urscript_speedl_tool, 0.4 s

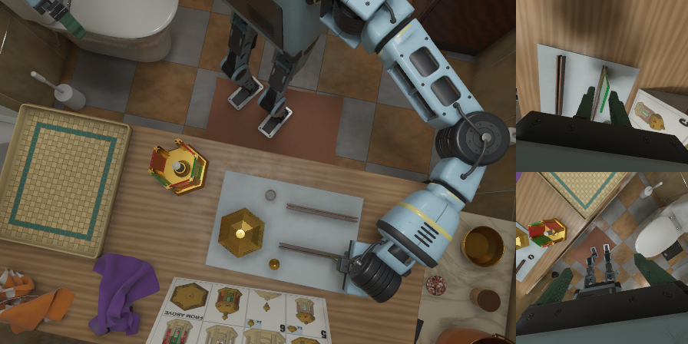R -359 599 360, 0 100 0, -73 0 68, 110. L 221 905 -116, 0 100 0, -19 0 -98, 26. Base. Camera 1028, 0 99 12, 100 0 0

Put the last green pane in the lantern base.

speedl(in_tool([0.000, 0.000, 0.000, 0.00, 0.00, 0.00]), a=5) # right
rq_move(0) # right
speedl(in_tool([0.000, 0.001, 0.046, 0.00, 0.00, 0.00]), a=5) # left
rq_move(194) # left
set_base([0.000, 0.000, 0.000])
